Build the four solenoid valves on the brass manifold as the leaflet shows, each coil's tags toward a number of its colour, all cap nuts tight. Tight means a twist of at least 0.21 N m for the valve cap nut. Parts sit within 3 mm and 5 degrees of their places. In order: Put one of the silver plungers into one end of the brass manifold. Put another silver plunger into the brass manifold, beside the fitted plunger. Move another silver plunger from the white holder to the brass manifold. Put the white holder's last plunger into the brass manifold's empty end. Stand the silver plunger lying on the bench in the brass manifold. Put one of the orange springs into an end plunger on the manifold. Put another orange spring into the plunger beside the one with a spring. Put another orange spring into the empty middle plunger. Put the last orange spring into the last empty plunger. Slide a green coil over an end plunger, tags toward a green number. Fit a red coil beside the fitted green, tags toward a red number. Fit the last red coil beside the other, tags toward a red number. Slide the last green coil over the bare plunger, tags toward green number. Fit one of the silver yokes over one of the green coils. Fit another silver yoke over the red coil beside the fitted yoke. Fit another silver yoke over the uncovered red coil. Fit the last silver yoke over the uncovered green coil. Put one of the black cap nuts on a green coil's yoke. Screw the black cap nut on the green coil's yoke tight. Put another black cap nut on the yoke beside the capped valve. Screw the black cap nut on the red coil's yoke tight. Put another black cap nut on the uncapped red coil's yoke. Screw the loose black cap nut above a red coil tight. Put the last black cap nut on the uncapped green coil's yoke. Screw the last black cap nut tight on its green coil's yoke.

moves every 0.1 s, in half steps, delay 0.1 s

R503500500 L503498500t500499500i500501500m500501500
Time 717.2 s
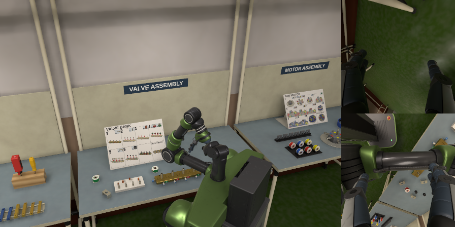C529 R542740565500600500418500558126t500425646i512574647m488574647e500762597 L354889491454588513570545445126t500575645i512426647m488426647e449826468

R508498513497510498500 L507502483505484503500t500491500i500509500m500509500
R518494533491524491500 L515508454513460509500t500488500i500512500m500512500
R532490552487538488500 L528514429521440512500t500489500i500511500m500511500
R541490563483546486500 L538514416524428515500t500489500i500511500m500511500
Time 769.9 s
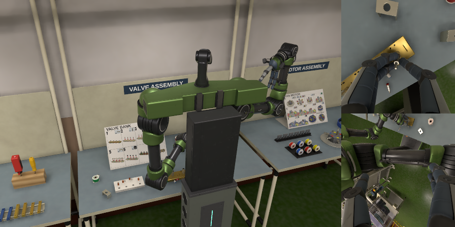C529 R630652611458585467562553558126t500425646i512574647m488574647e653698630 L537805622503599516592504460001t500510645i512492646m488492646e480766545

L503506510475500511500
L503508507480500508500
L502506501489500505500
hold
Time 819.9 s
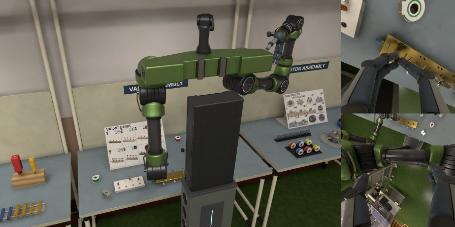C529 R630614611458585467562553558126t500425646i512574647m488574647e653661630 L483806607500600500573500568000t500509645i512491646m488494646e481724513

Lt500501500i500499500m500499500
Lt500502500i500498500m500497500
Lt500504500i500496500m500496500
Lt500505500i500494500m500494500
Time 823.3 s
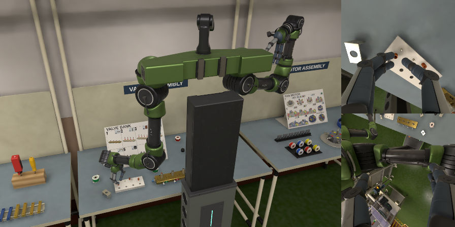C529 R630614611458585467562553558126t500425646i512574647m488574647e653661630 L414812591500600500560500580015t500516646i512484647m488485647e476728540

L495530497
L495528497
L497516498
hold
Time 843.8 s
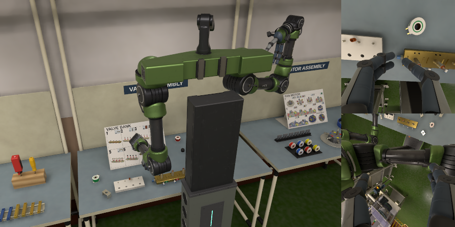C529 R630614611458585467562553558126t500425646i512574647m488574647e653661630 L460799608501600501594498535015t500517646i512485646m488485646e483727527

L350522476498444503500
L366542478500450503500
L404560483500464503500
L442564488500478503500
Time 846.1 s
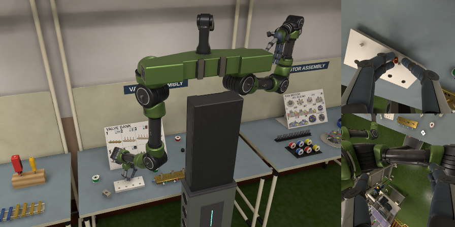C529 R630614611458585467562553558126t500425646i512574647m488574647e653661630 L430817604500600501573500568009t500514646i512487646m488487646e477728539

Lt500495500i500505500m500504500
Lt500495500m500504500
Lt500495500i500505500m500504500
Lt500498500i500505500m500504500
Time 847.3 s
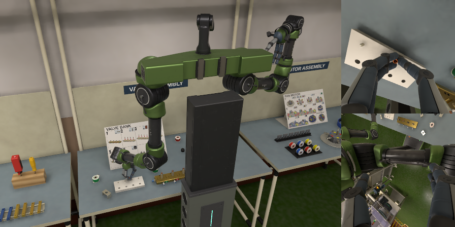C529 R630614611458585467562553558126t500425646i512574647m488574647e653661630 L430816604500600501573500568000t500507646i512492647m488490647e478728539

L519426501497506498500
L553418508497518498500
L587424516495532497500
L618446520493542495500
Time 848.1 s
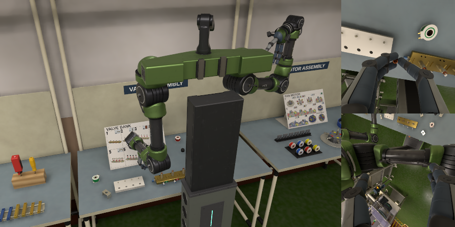C529 R630614611458585467562553558126t500425646i512574647m488574647e653661630 L462797609502600492594501535000t500507646i512492647m488490647e481728531

L647496521492552494500
L650498524491552496500
L651500527489552495500
L649502525491550496500
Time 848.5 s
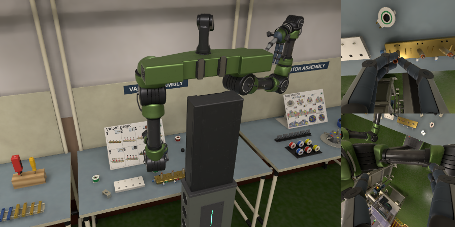C529 R630614611458585467562553558126t500425646i512574647m488574647e653661630 L485797613500599486600501507000t500507646i512492647m488490647e478728533

L646502523490550497500
L646502523491548499500
L646500523491544499500
L643498523491540499500
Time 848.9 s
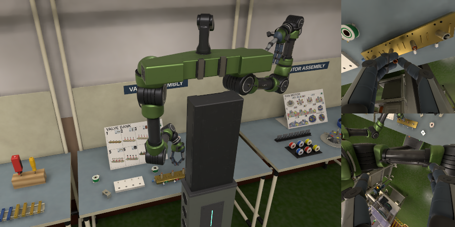C529 R630614611458585467562553558126t500425646i512574647m488574647e653661630 L511797617495598481597501477000t500507646i512492647m488490647e478728547

L637500522493536500500
L610508517496528499500
L580518513497520498500
L543520506
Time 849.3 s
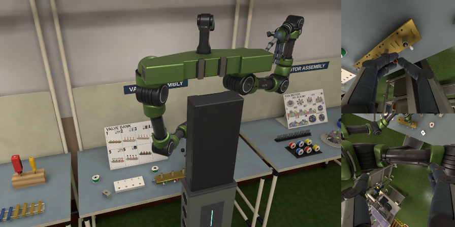C529 R630614611458585467562553558126t500425646i512574647m488574647e653661630 L533798621489597478591501458000t500507646i512492647m488490647e487725563

L518514503
hold
hold
L500500497
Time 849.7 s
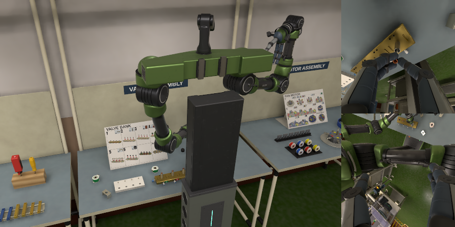C529 R630614611458585467562553558126t500425646i512574647m488574647e653661630 L537801622490597478589499455000t500507646i512492647m488490647e490723567

hold
hold
hold
hold
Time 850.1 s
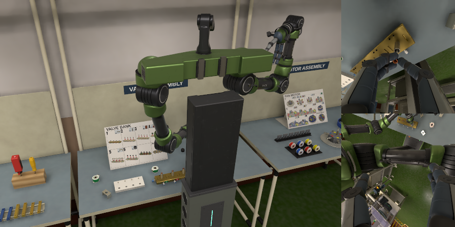C529 R630614611458585467562553558126t500425646i512574647m488574647e653661630 L537801622490597478589499455000t500507646i512492647m488490647e490723567

hold
hold
L497498498
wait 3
L503508502507502497500
L505516506512502497500
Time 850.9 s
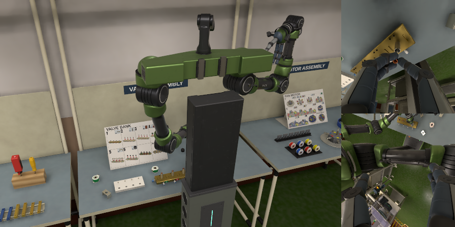C529 R630614611458585467562553558126t500425646i512574647m488574647e653661630 L537801622490597478589499455000t500507646i512492647m488490647e490723567

L504518505
L502514501507500497500
L500510497
L498508496
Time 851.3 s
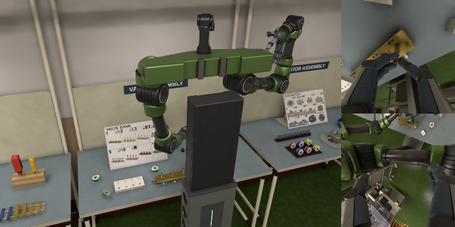C529 R630614611458585467562553558126t500425646i512574647m488574647e653661630 L538804624491598484589500454000t500507646i512492647m488490647e490723566

L498506496
L498506496
hold
L497502498
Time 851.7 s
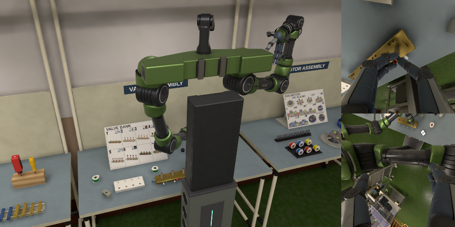C529 R630614611458585467562553558126t500425646i512574647m488574647e653661630 L538805623492598484589500454000t500507646i512492646m488491647e490724566

L498502499
L500502500
L500500500504500498500
L500500500508500496500
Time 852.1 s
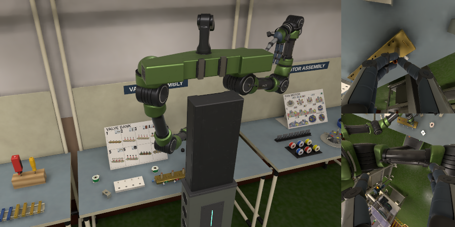C529 R630614611458585467562553558126t500425646i512574647m488574647e653661630 L538806623492598484589500454000t500507646i512492646m488491647e490723566

L497500498515500493500
L495502494520500490500
L493502493521500488500
L494504491520500490500
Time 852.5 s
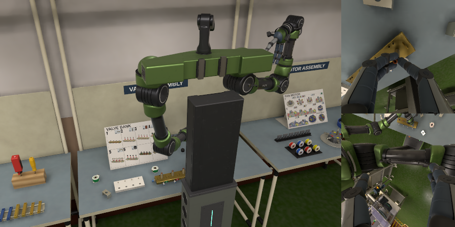C529 R630614611458585467562553558126t500425646i512574647m488574647e653661630 L538806624495600491589500454000t500507646i512492646m488491647e488725562

hold
hold
hold
hold
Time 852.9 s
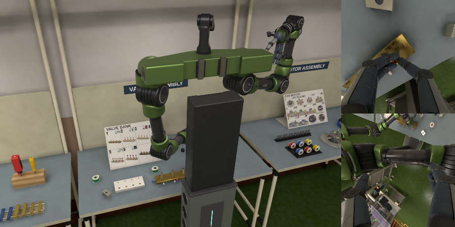C529 R630614611458585467562553558126t500425646i512574647m488574647e653661630 L537806623500600500589500454000t500507646i512492646m488491647e485726556

hold
Lt500499499
Lt500499500m500501500
Lt500501500i500499500m500499500
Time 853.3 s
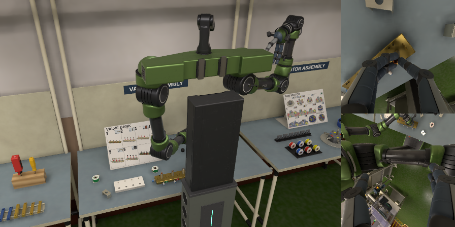C529 R630614611458585467562553558126t500425646i512574647m488574647e653661630 L537806623500600500589500454000t500508646i512492646m488491647e485726556

Lt500502500i500497500m500497500
Lt500503500i500496500m500496500
Lt500504500i500495500m500495500
Lt500507500i500494500m500494500
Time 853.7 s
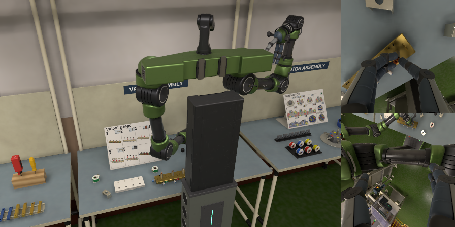C529 R630614611458585467562553558126t500425646i512574647m488574647e653661630 L537807623500600500589500454004t500510646i512490646m488488647e485726556

Li500496500m500498500
hold
hold
hold
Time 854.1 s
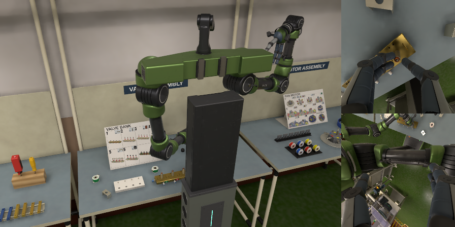C529 R630614611458585467562553558126t500425646i512574647m488574647e653661630 L537807623500600500589500454014t500517646i512485646m488485647e485726556

hold
L498488496t500508499i500491500m500492500
L492478497500498500500t500516499i500483500m500484500
L470464493500490500500t500519500i500480500m500480500
L440460491500480500500
L397468486500468500500
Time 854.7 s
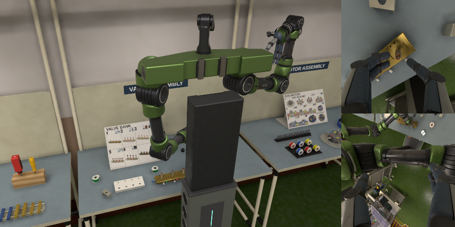C529 R630614611458585467562553558126t500425646i512574647m488574647e653661630 L536803623500600500590500456041t500530645i512471646m488472647e484727554

L365484480500458500500i500497500
L346496478500450500500
L341500478502444501500
L340502479502440501500
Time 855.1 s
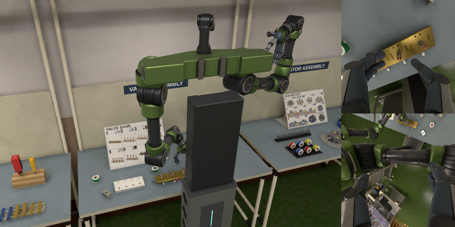C529 R630614611458585467562553558126t500425646i512574647m488574647e653661630 L515799620501600499598499478056t500537646i512464646m488464647e478728542

L339500478500438503500
L337500480500434503500
L339500481500432503500
L338500483500430503500
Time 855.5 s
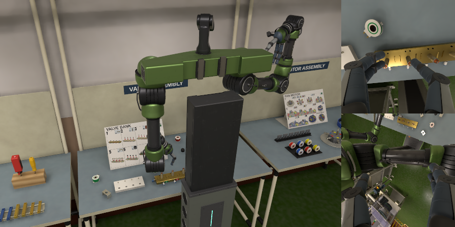C529 R630614611458585467562553558126t500425646i512574647m488574647e653661630 L486799617501600500599499515056t500537646i512464646m488464647e478728530

L336500481500430503500
L336500479498428503500
L334502477498426503500
L337504477498426503500
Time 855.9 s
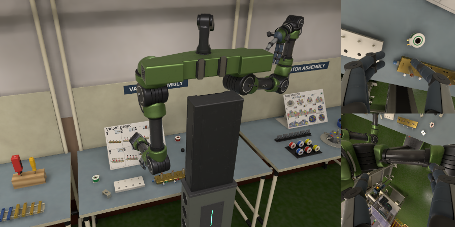C529 R630614611458585467562553558126t500425646i512574647m488574647e653661630 L454799614502600500580499560056t500537646i512464646m488464647e483728531

L336504479500428503500
L334500477500430503500
L333496476500430503500
L332496473498432503500
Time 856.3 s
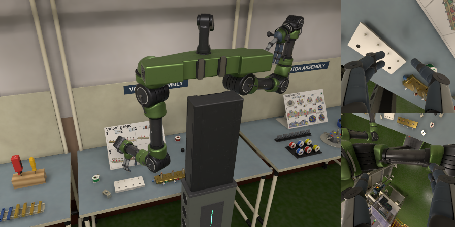C529 R630614611458585467562553558126t500425646i512574647m488574647e653661630 L429800611502600501551499586056t500537646i512464646m488464647e480728536

L335500473498434503500
L335502476499438502500
L337504480500442503500
L344520484500446503500
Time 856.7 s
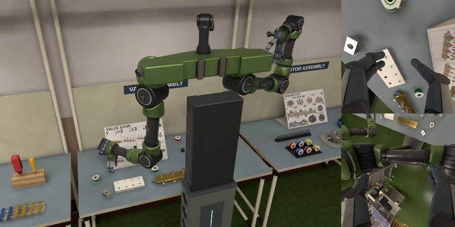C529 R630614611458585467562553558126t500425646i512574647m488574647e653661630 L397800606501600500509499600056t500537646i512464646m488464647e465727546

L362540487499452502500
L401560491499462502500
L441566493499472502500
L473552496
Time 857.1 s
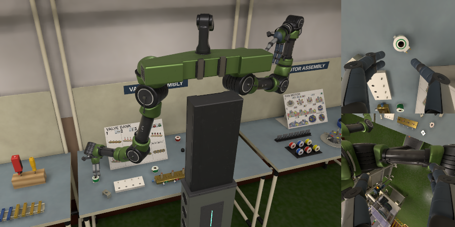C529 R630614611458585467562553558126t500425646i512574647m488574647e653661630 L375807604501600500481500598056t500537646i512464646m488464647e451724552

L488528499500492503500
L497510500
hold
hold
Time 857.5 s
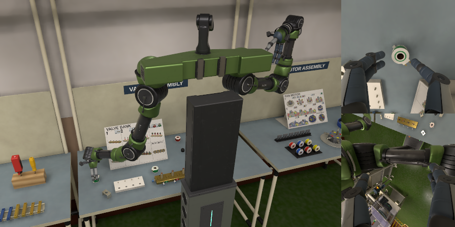C529 R630614611458585467562553558126t500425646i512574647m488574647e653661630 L373813604501600500476500597056t500537646i512464646m488464647e449723553

hold
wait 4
L501500498
hold
hold
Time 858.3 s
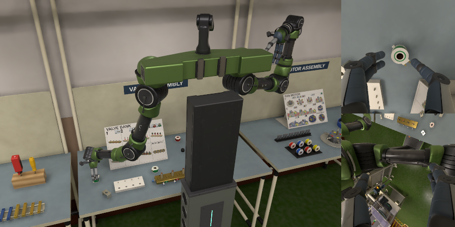C529 R630614611458585467562553558126t500425646i512574647m488574647e653661630 L373813604500600500476500597056t500537646i512464646m488464647e449723553

hold
L494506501
L490512503500498500500
L491518506
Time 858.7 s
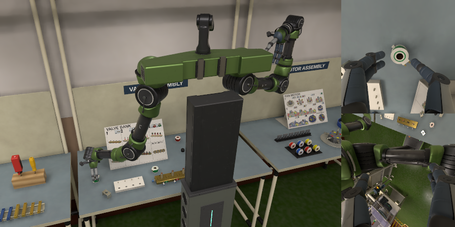C529 R630614611458585467562553558126t500425646i512574647m488574647e653661630 L373813604500600500476500597056t500537646i512464646m488464647e449723553

L495524504
L497526500
L498524499
L498520499
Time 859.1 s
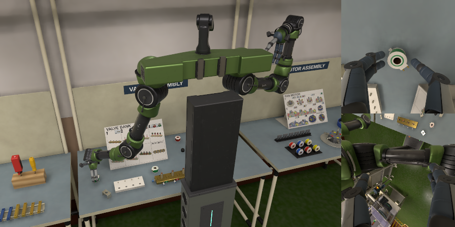C529 R630614611458585467562553558126t500425646i512574647m488574647e653661630 L372818605500600500475500597056t500537646i512464646m488464647e444721555

L500516500
hold
hold
L500500497
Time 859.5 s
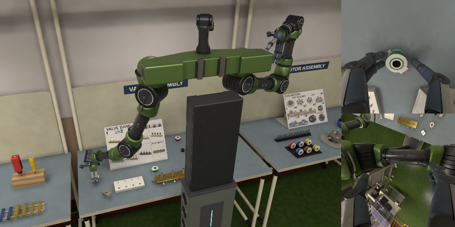C529 R630614611458585467562553558126t500425646i512574647m488574647e653661630 L372820606500600500475500597056t500537646i512464646m488464647e443720556

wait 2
Lt500495500i500505500m500505500
hold
Lt500495500i500505500m500505500
Lt500495500i500505500m500505500
Lt500494500i500505500m500505500
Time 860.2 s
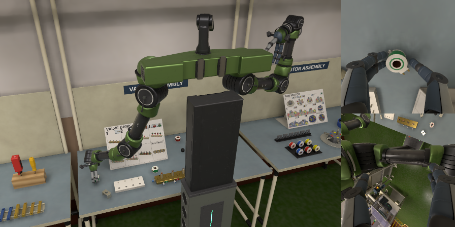C529 R630614611458585467562553558126t500425646i512574647m488574647e653661630 L372820606500600500475500597047t500532646i512468646m488468647e443720556

Lt500494500i500505500m500505500
Lt500494500i500505500m500505500
Lt500499500i500501500m500501500
Lt500493498i500505499m500505499
Lt500486495i500510497m500510497
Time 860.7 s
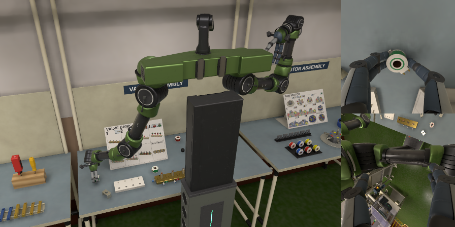C529 R630614611458585467562553558126t500425646i512574647m488574647e653661630 L372820606500600500475500597038t500527646i512473647m488472647e443720556

Lt500481493i500513496m500514496
Lt500483494i500513496m500514496
Li500514496m500515496
hold
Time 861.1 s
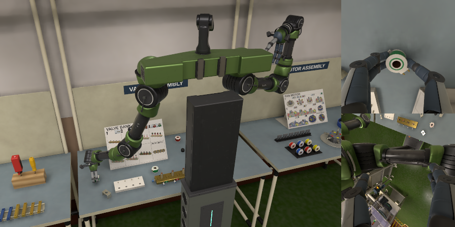C529 R630614611458585467562553558126t500425646i512574647m488574647e653661630 L372820606500600500475500597035t500525645i512473646m488472647e443720556

hold
L500490497
L500476497500502500500
L505450496499514502500
L518424496499528504500
L549408493499548504500
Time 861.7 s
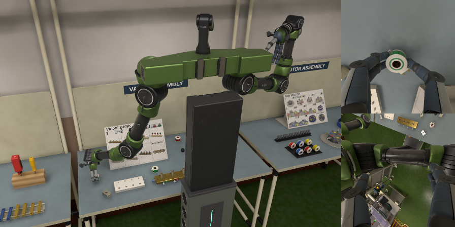C529 R630614611458585467562553558126t500425646i512574647m488574647e653661630 L372815606499600500480500598035t500525645i512473646m488472647e448723553

L583406493500562507500
L609426492500572507500
L623454492501578506500
L626480492501580506500
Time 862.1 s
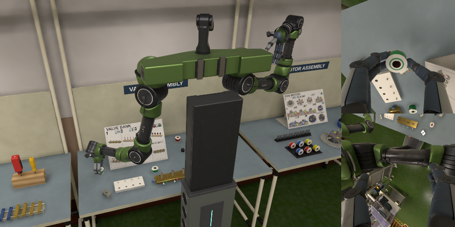C529 R630614611458585467562553558126t500425646i512574647m488574647e653661630 L387800605494600501517500599035t500525645i512473646m488472647e463727547

L625496491504580505500
L622502491504578505500
L619504492505578503500
L615502491505578503500
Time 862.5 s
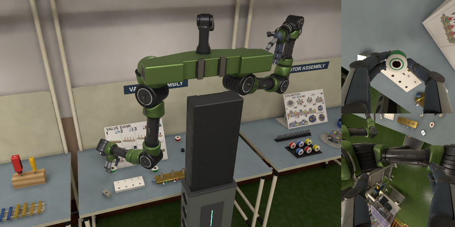C529 R630614611458585467562553558126t500425646i512574647m488574647e653661630 L409798603491599506561501579035t500525645i512473646m488472647e476728540

L613502490508580503500
L616500489508580503500
L617500490507580500500
L619500489507578500500
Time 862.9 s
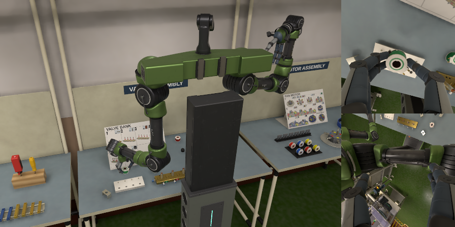C529 R630614611458585467562553558126t500425646i512574647m488574647e653661630 L427799602492599512588501547035t500525645i512473646m488472647e483728535

L620500490507578500500
L626500489508578499500
L629498491508578499500
L635500490508574496500
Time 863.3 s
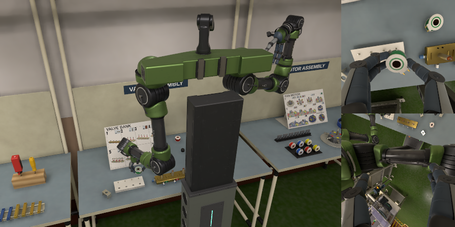C529 R630614611458585467562553558126t500425646i512574647m488574647e653661630 L449799601499598519600501500035t500525645i512473646m488473647e488727527

L633502489506568495500
L613506490505556496500
L586506493505542496500
L550508496502524497500
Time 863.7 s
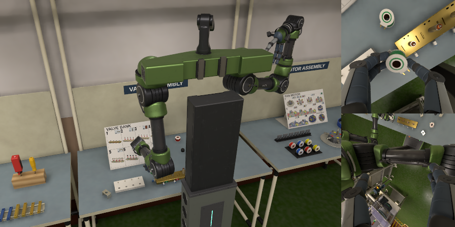C529 R630614611458585467562553558126t500425646i512574647m488574647e653661630 L474799600509597521590501456035t500525645i512473646m488473647e486725518

L523508499
L504504501
hold
hold
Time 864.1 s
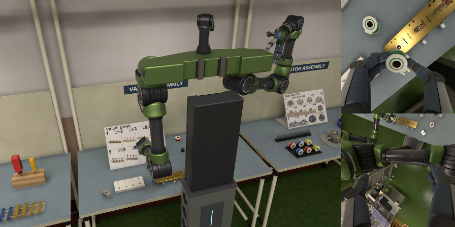C529 R630614611458585467562553558126t500425646i512574647m488574647e653661630 L479800600512597521586500450035t500525645i512473646m488473647e485725518

hold
L500502500
L503504502
L504506505502502501500
L507506505
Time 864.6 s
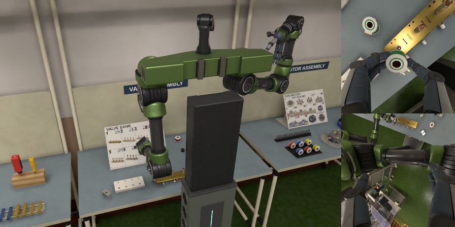C529 R630614611458585467562553558126t500425646i512574647m488574647e653661630 L479801600512597521587500450035t500525645i512473646m488473647e485726518

L505506506502502501500
L507506507502502501500
L507506507
L507508507502502501500
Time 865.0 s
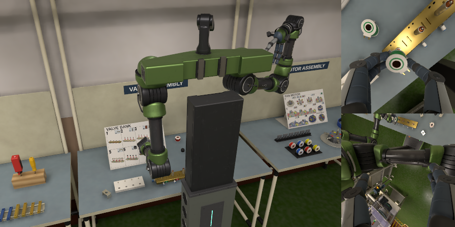C529 R630614611458585467562553558126t500425646i512574647m488574647e653661630 L480802602511597521586501449035t500525645i512473646m488473647e484726519

L505508506502502501500
L505508506500502503500
L505506506
L505506506502502501500
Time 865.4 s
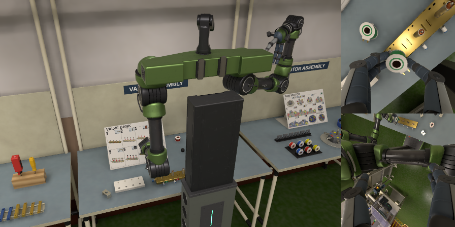C529 R630614611458585467562553558126t500425646i512574647m488574647e653661630 L481804603511597522585502448035t500525645i512473646m488473647e483726520

L503508502
L500508500
L499506502
hold
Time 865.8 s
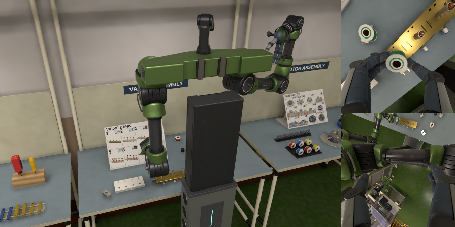C529 R630614611458585467562553558126t500425646i512574647m488574647e653661630 L482805604510597522585503447035t500525645i512473646m488473647e482726521

L502500501
L503500502499500502500
L503500502498500503500
L503500502495500504500
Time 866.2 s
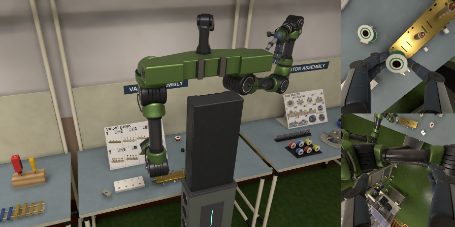C529 R630614611458585467562553558126t500425646i512574647m488574647e653661630 L483806605510597522585503447035t500525645i512473646m488473647e482726521

L503502502488500506500
L502502504483500510500t500485496i500515496m500516496
L502504504480500510500
L502504504480500510500
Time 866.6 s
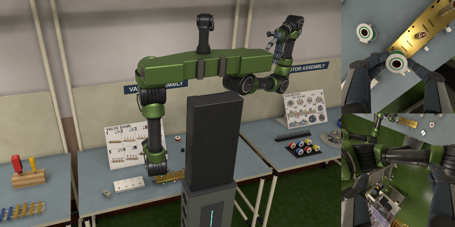C529 R630614611458585467562553558126t500425646i512574647m488574647e653661630 L483806605506599515585503447035t500525645i512473646m488473647e480727524

L502506504480500510500
L500506503483500510500
L500508500
L500510500
